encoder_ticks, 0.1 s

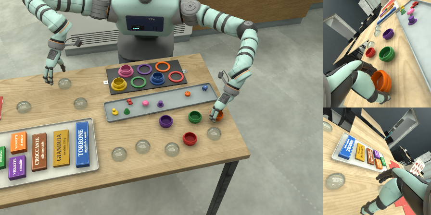R joints 134 94 -97 111 -130 93 -137, 595 -340 931, 0 0 -100, 90 -43 0, 71, tips 13 -3 105, 18 81 106, 4 81 105. L joints 97 80 -71 78 126 -62 -3, 687 325 823, 0 0 -100, -80 60 0, 47, tips 13 -8 104, 18 -69 105, 3 -67 106. Torso joints 74. Base. Camera 1514 69 1822, -65 2 -76, -1 100 3
3577,3118,945,3310,565,3111,494,71,13,-3,105,18,81,106,4,81,105,3154,2957,1235,2936,3485,1338,2008,47,13,-8,104,18,-69,105,3,-67,106,74,0,0,2048

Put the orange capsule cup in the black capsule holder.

3579,3119,945,3311,565,3113,492,71,13,-3,105,18,81,106,4,81,105,3193,2972,1219,2943,3516,1312,2000,31,13,-16,104,18,-63,105,4,-63,105,74,0,0,2048
